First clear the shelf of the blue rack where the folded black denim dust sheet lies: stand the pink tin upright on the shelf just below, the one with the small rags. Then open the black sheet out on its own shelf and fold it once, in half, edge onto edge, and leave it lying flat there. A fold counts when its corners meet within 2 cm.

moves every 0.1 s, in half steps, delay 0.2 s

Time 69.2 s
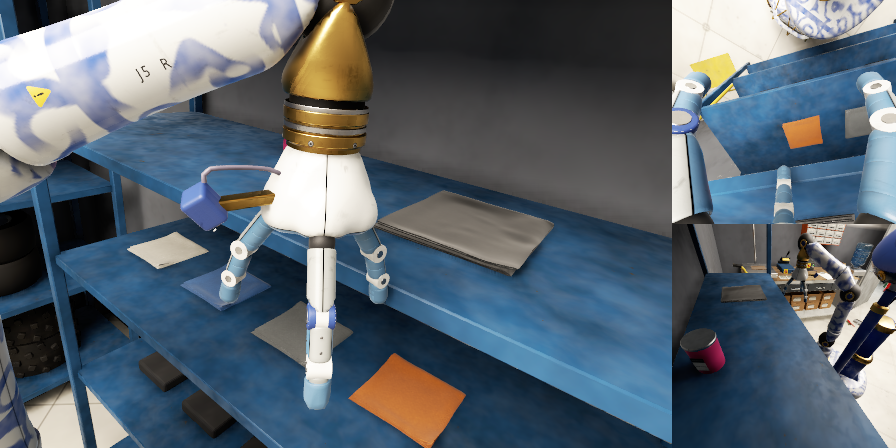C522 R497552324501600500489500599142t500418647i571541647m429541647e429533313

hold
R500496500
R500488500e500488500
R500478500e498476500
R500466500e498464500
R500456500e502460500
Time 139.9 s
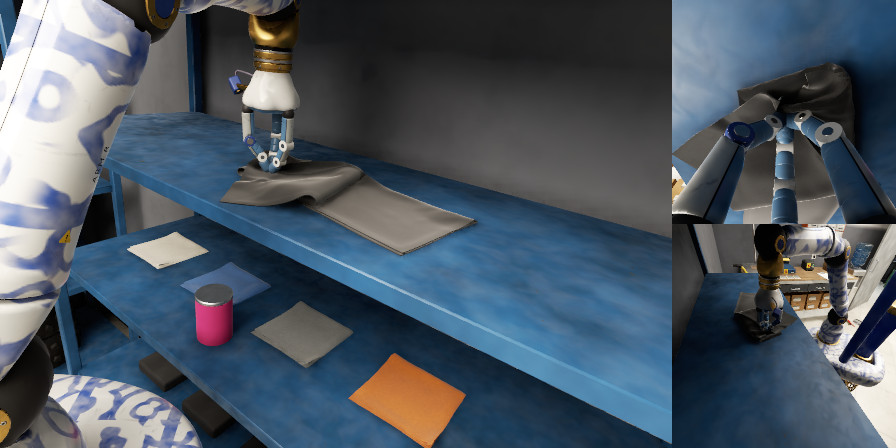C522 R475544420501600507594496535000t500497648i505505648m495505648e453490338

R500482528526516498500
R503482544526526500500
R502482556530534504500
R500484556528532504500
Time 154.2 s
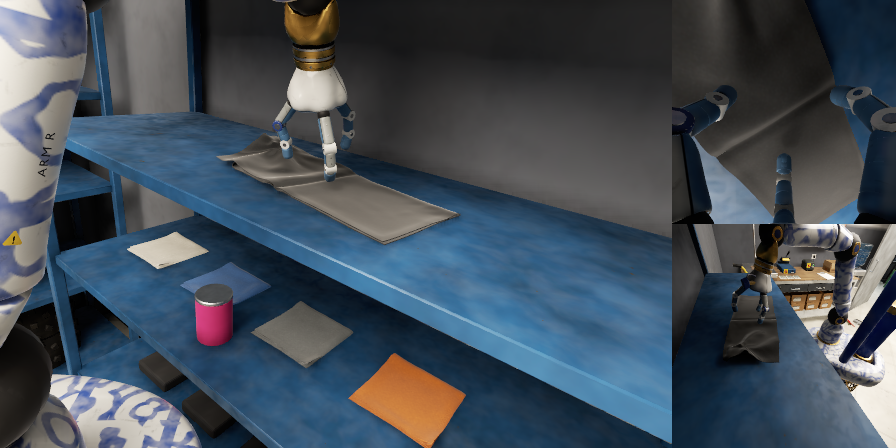C522 R497539418513595528596494474100t500442647i550528647m450529647e450487329

R509508489482490503500
R506508494484494505500
R502508498486498505500
R502508500488500505500
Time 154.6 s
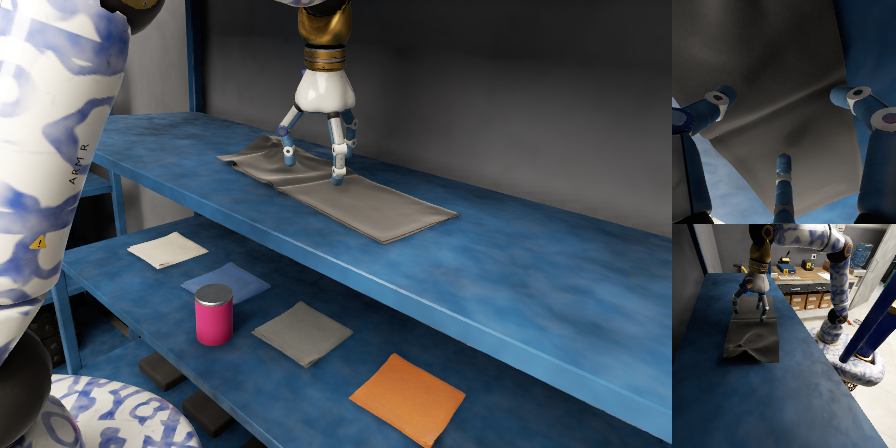C522 R499541415508599515598494483100t500442647i550528647m450529647e457491335

R500506500489500507500
R502504500489500507500
R500504500492500505500
R500508502492500505500
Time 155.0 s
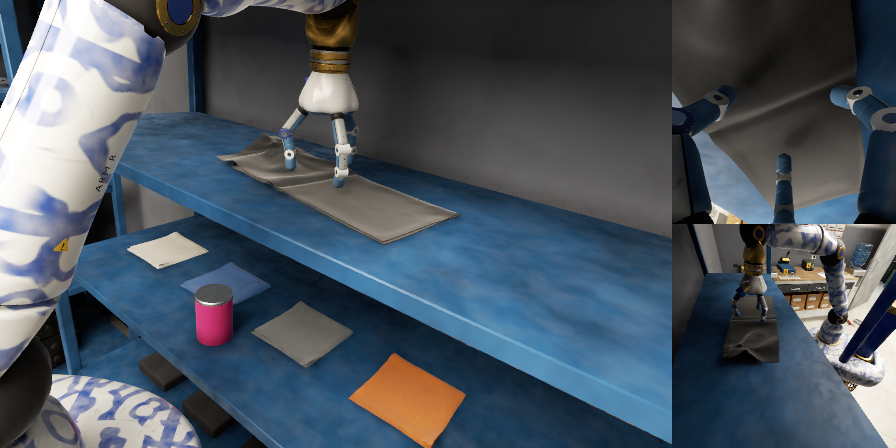C522 R499542414504600506599497484100t500442647i550528647m450529647e461494340

R500510500492500505500
R500514500
R500516500e508502497
R498512498
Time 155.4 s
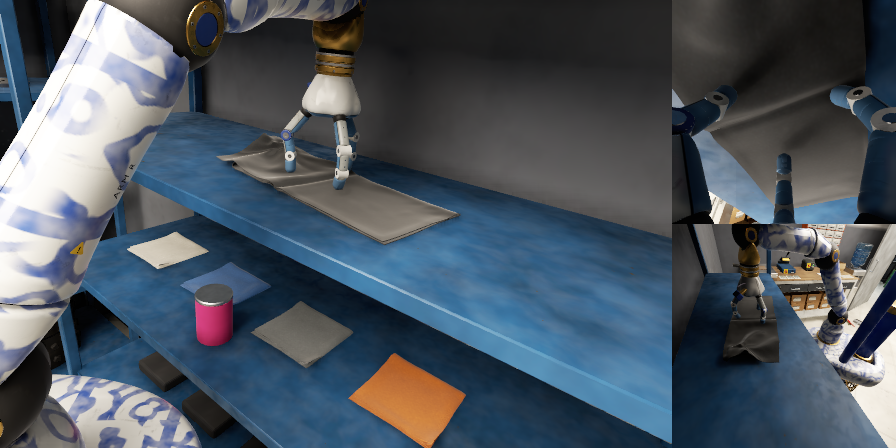C522 R499544414500600500599500484100t500442647i550528647m450529647e464496343

hold
hold
hold
R498502480500496500500
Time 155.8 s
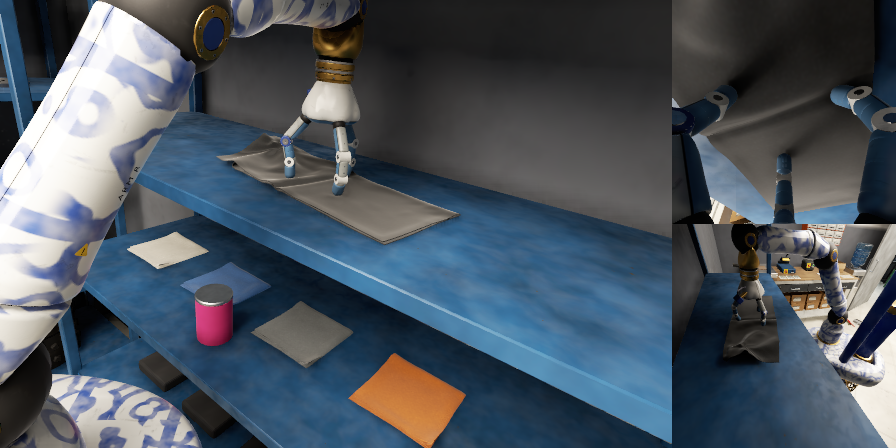C522 R499546414500600500599500484100t500442647i550529647m450529647e465496342

R493502459500492502500m499500500
R490502443500490502500i499500500
R493502439500490500500
R491502437500488500500m498500500
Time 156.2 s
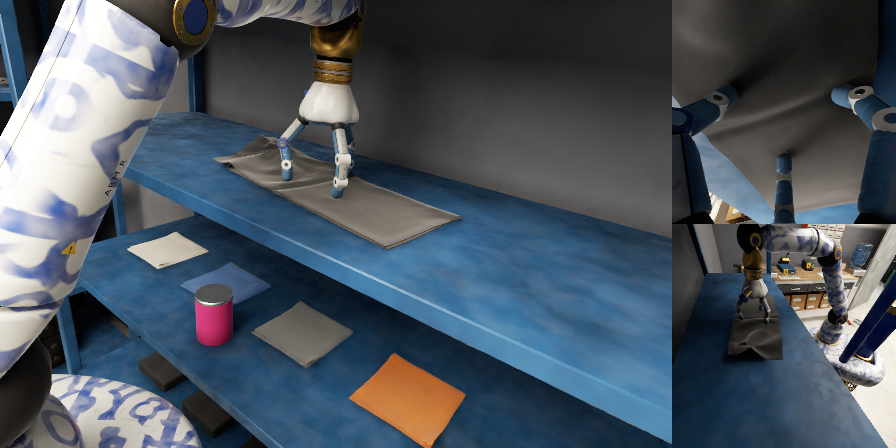C522 R498546407500600500599500489100t500442647i551529646m451529647e461492336

R489502437500488502500
R491500437500490502500
R491494441500490502500
R489478459
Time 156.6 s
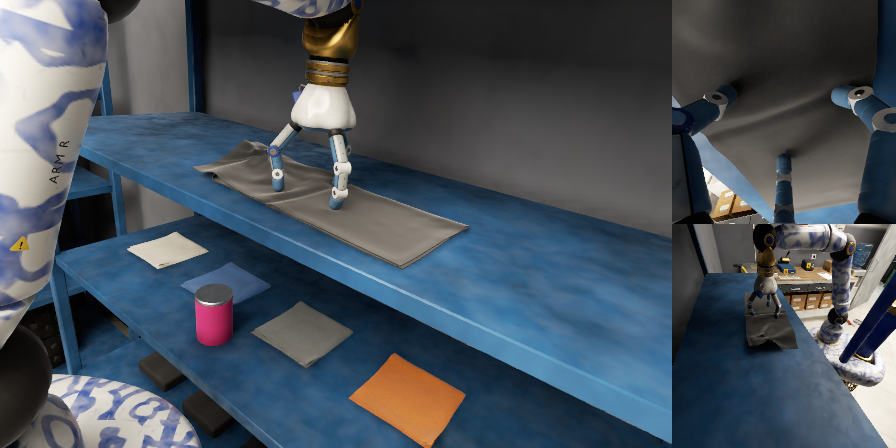C522 R496546396501600500600499496100t500442647i550529646m450529646e454488329

R492464479
R497472492m501500500
R500488498
hold
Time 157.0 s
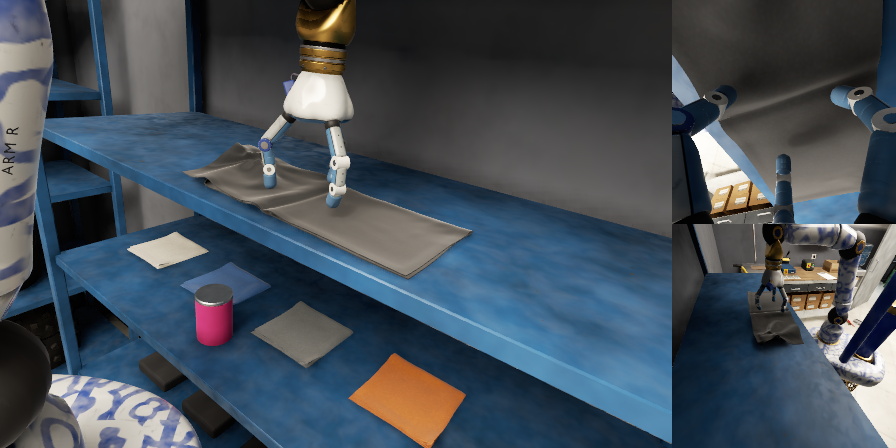C522 R495542389500600500600500500100t500442647i550529646m449529647e446486324

hold
hold
R498500496t500503500i497498500m502499500
R497500492500502500500t500508500i492495500m507496500
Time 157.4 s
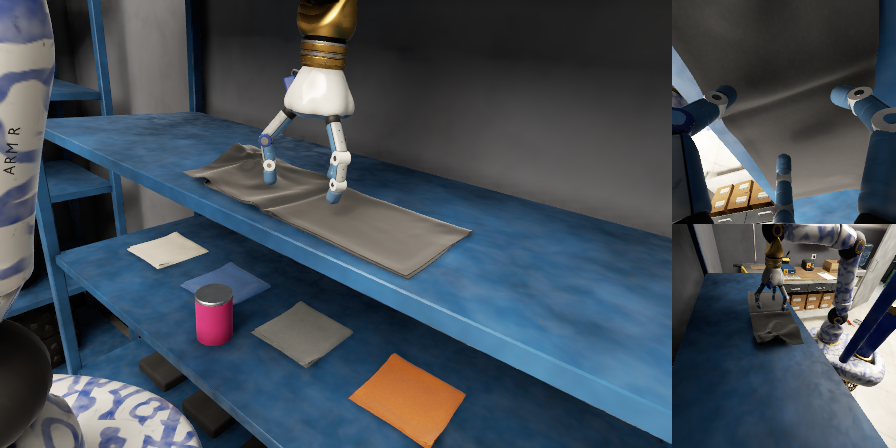C522 R495541389500600500600500500100t500442647i550529646m450529647e447486324

R495500490500504500500t500511500i489494500m510494500
R495500490500504500500t500509499i489494500m510494500
R495502490500504500500t500506499i490494500m510494500
R495500490500504500500t500507500i490494500m510494500
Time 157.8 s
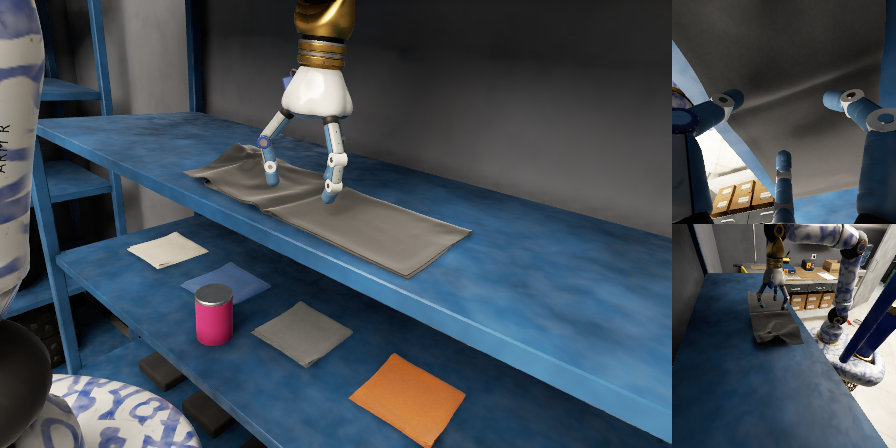C522 R494541387500600500600500498079t500452647i540524646m458524647e444485323

R495500490500504500500t500511500i490494500m510494500
R495500490500504500500t500511500i490494500m511494500
R497500490t500512500i496497500m505498500
R497500490500504500500t500505500i496498500m505498500
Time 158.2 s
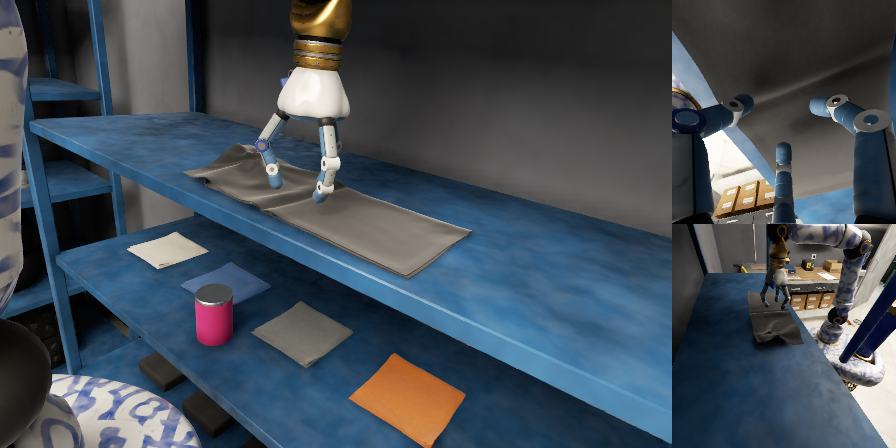C522 R493541385500600500600500495054t500463646i529517647m470517647e442485322

R495500490t500505500i498499500m503498500
R495500490500504500500t500502499i495497499m505497499
R497500490500504500500t500509498i488493496m512493496
R497500490500504500500t500502499i498499499m503498499
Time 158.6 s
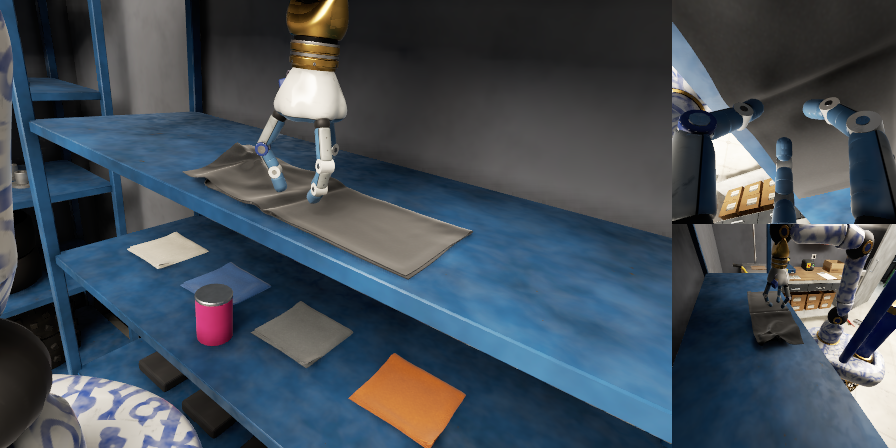C522 R492542383500600500600500492043t500470646i525514646m475515647e439484321

R495500490500504500500t500499501i503502501m497501501
R495500490
R495500490500504500500t500498501
R497500490
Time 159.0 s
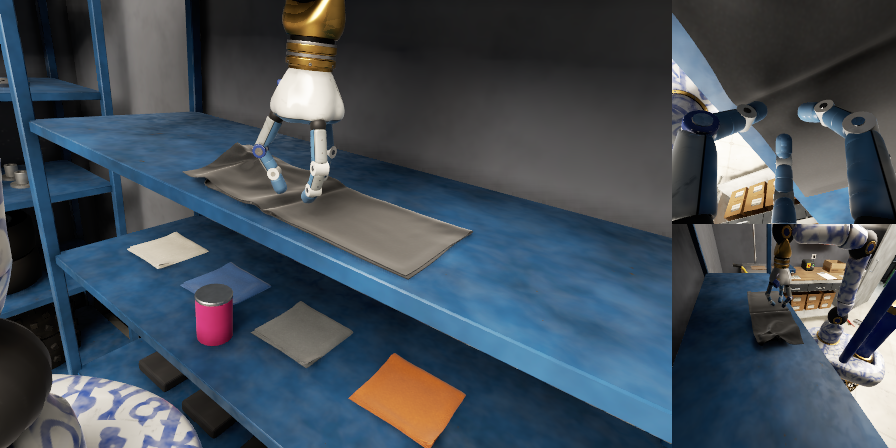C522 R491542380500600501599500490039t500471646i523514646m477513646e437484320

R497500490498504500500
R495500490498504502500
R495502490500504500500
R497504490500504500500
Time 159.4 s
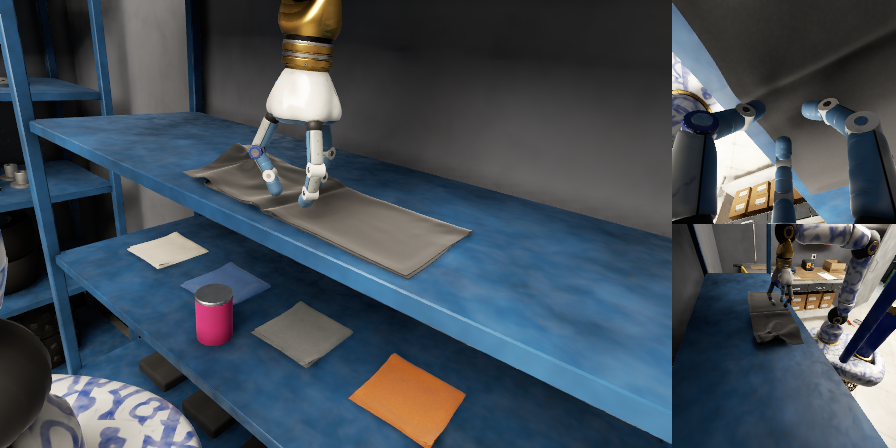C522 R490542378500600500599500487042t500471646i525514646m475514647e435484320

R497508492
R498514496
R498518498
R498520500
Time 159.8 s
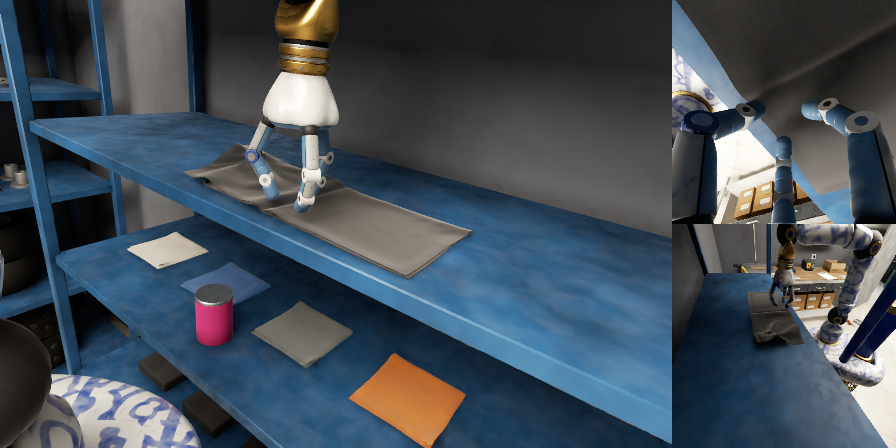C522 R489544377500600500599500485042t500471646i525514646m475514647e433484319

R500512500
hold
hold
Rm500501500
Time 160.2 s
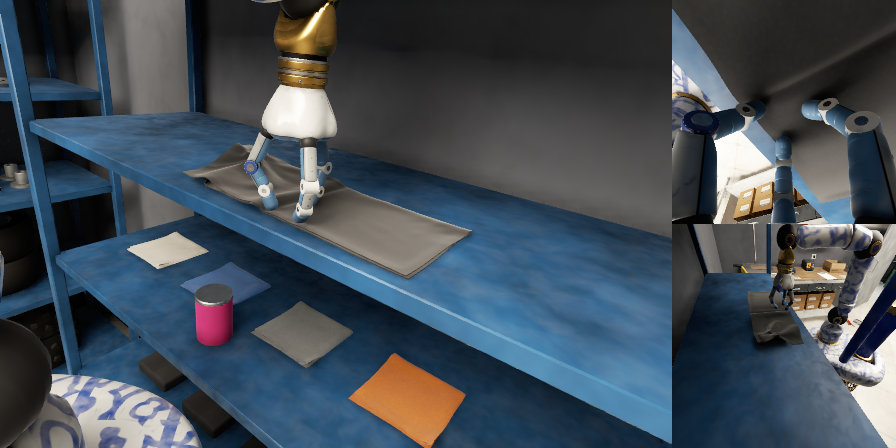C522 R489546377500600500599500485042t500471646i525514646m475514646e433484319

hold
hold
hold
R500498500
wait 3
Rt500505500i496498500m504497500
hold
Rt500505500i496498500
Rt500505500i496497500m504498500
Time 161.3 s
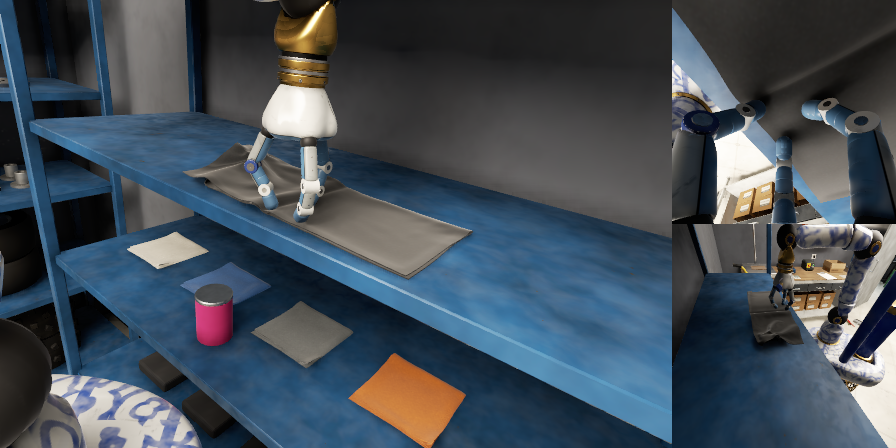C522 R489546377500600500599500485041t500472646i524514646m476514647e433484319

Rt500505500i496497500m504498500
Rt500505500i496497500m504498500
Rt500505500i496498500m504498500
Rt500505500i496498500m504498500
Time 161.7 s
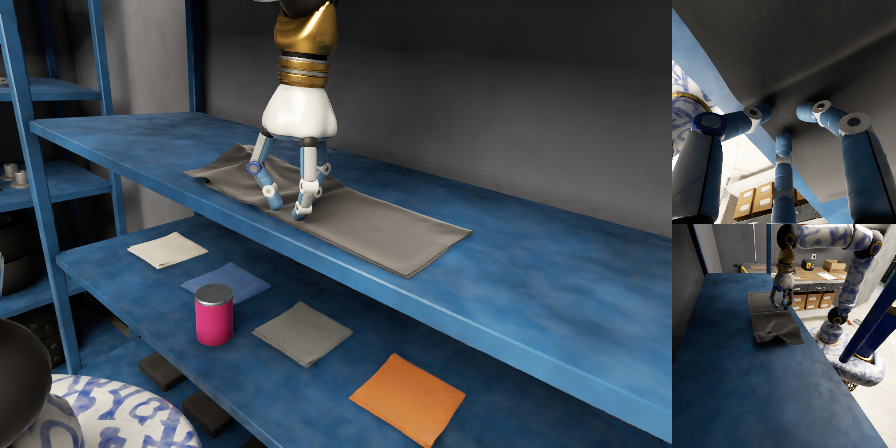C522 R489546377500600500599500485027t500479647i519511647m481511647e433484319

Rt500505500i496498500m504498500
Rt500505500i496498500m504497500
Rt500505500i496498500m504497500
Rt500505500i496497500m504497500
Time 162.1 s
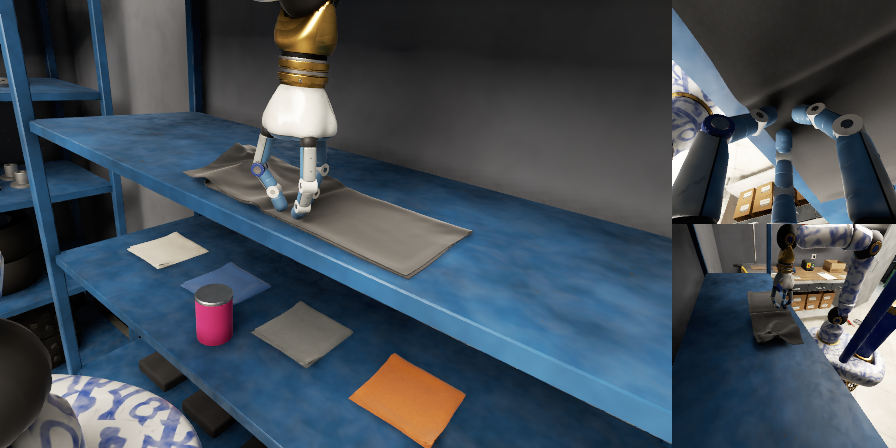C522 R489546377500600500599500485017t500485647i515509647m485509647e433484319

Rt500505500i496497500m505498500
Rt500505500i495497500m505498500
Rt500505500i495498500m505497500
Rt500505500i495498500m505497500
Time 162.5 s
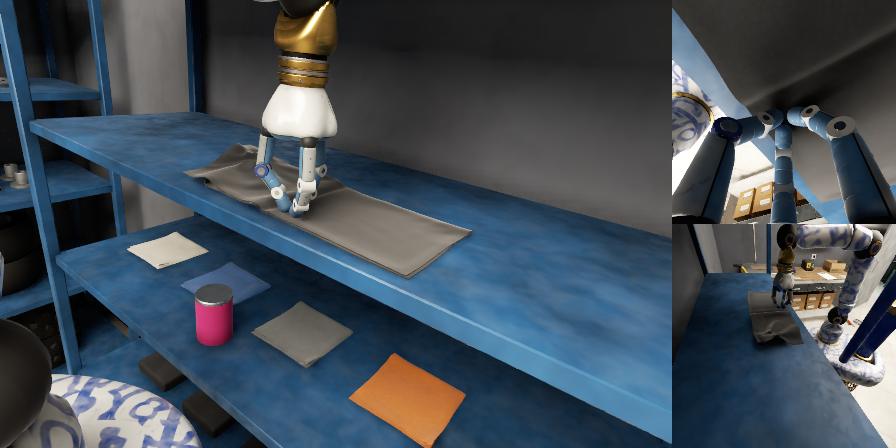C522 R489546377500600500599500485005t500491647i510505647m490506647e433484319

Rt500506499i495497499m505497499
Rt500506499i494496499m506496499
Ri493496499m507495499
Rt500504498i496497498m504497498
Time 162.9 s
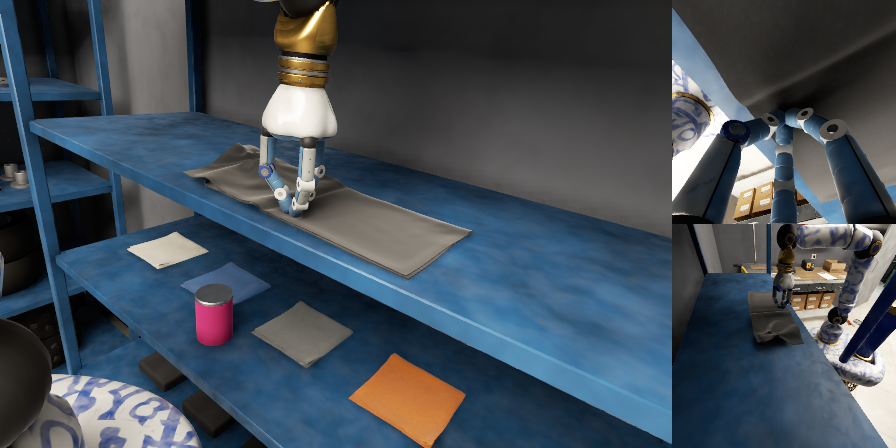C522 R489546377500600500599500485000t500494648i507505648m493505648e433484319

Rt500518490i480488486m520488486
Rt500515491i483490487m517490487
R498498498t500498497i498498495m501498495
Rt500483499i515508498m485508498
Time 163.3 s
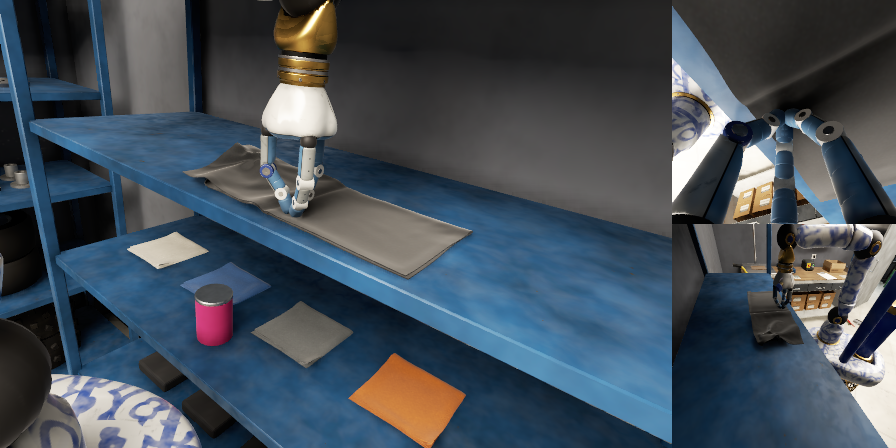C522 R489546377500600500599500485000t500495648i506504648m495504649e433484319

R498498498t500476499i521511499m479511499
Rt500478500
hold
hold
